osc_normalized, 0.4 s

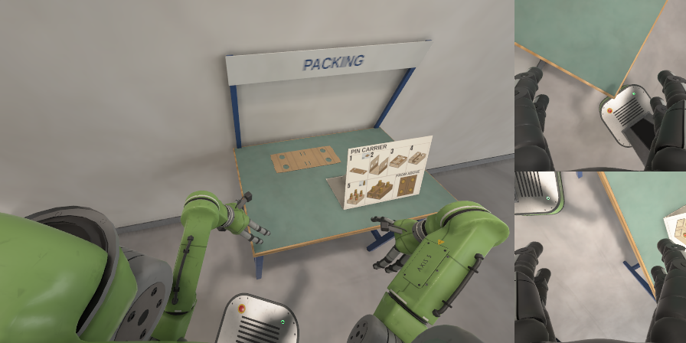R 392 -319 199, 15 15 -98, 99 -3 15, 126, tips 18 -74 147, 18 74 147, -18 74 147, -18 -74 147. L 361 112 199, 39 -31 -86, -59 -81 3, 126, tips 18 74 147, 18 -74 147, -18 -74 147, -18 74 147. Base. Head 14 50. Camera 104 19 794, 62 16 -77, 24 -97 0

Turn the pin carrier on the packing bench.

[0.002, 0.001, 0.000, 0.000, 0.000, 0.000, -1.00, 0.000, 0.000, 0.000, 0.000, 0.000, 0.000, 0.000, 0.000, 0.000, 0.000, 0.000, 0.000, 0.002, 0.001, -0.001, 0.000, 0.000, 0.000, -1.00, 0.000, 0.000, 0.000, 0.000, 0.000, 0.000, 0.000, 0.000, 0.000, 0.000, 0.000, 0.000, 0.037, 0.688, -0.127, 0.000, 0.000]
